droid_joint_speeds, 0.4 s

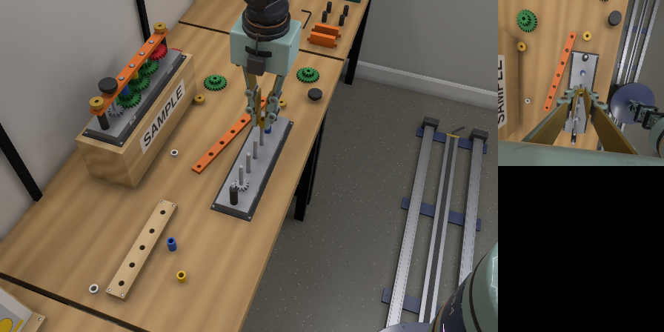R joints 25 36 121 0 23 65, 616 -268 116, 0 0 -100, -100 0 0, 16. Torso joints 155. Camera 379 448 878, 22 -58 -78, -94 -35 0

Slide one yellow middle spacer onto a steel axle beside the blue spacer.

[0.00, 0.15, 0.02, 0.00, -0.17, 0.00, 1.00, 0.000]
